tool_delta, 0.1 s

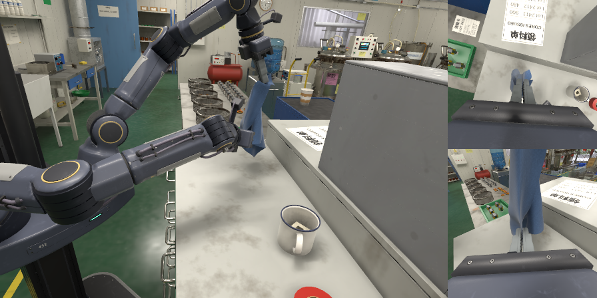R 79 309 738, 37 38 85, 92 0 -40, 3. L 129 131 782, 38 92 14, 34 0 -94, 3. Camera 456, 3 43 90, 100 -6 0

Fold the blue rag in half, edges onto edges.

R500500500500500500497 L500500500500500500503
